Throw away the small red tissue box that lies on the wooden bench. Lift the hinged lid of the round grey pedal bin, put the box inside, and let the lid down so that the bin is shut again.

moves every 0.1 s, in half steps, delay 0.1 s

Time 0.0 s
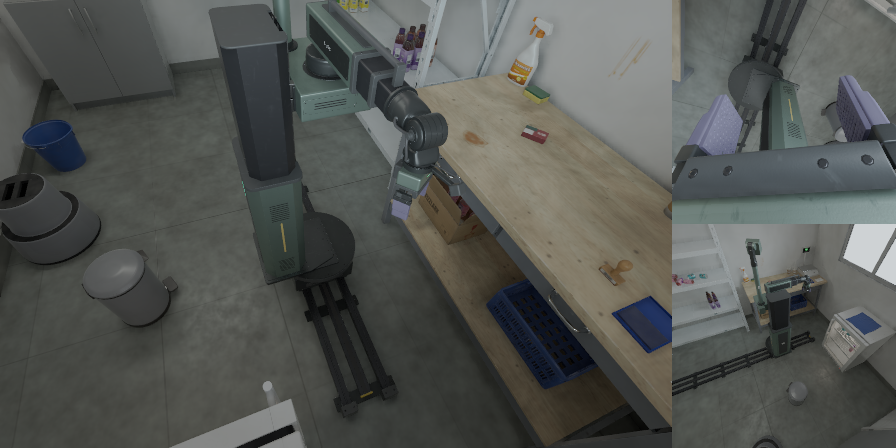C553 R553651380502599489445492417094e542603409

hold
R506500496496492502500
R518498491492478508500
R525498489491468513500
R525498489491466513500
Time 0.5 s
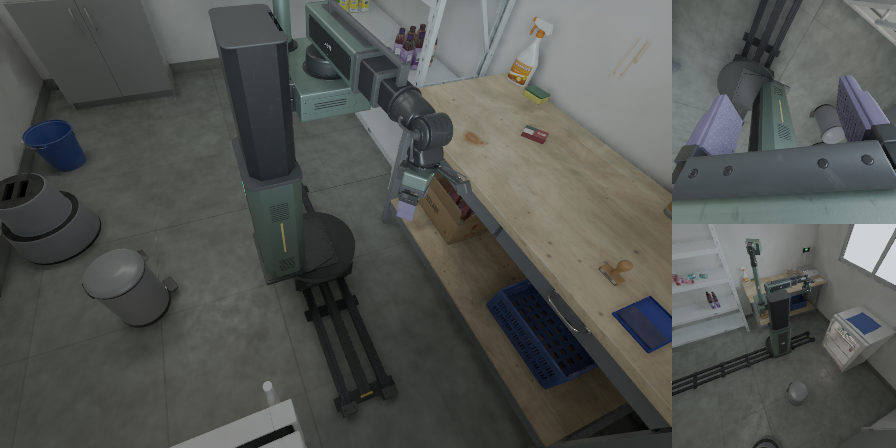C553 R557651378498599483461484409094e546603409

R525496489491466511500
R528496490491466511500
R528496490491466513500
R530494490491466513500
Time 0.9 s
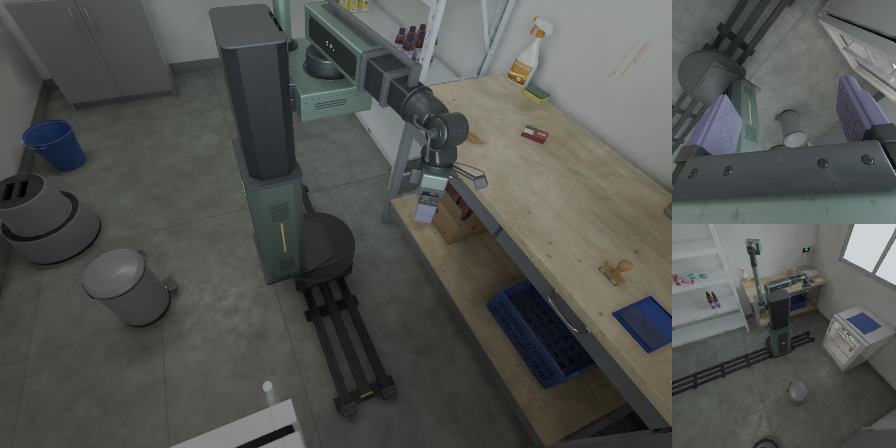C553 R563650376495597476484476404094e553603410

R530494490491468513500
R530494492491468515500
R530494494491468515500
R532494494491466513500
